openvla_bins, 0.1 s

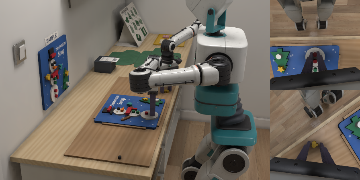R 174 -1 2195, -1 91 40, -83 21 -51, 41. L 85 107 1896, -1 92 40, -9 40 -91, 16. Base. Camera 1701, 1 -92 -40

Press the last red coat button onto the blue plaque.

128 128 128 128 128 128 48 128 128 128 128 128 128 62 128 128 128
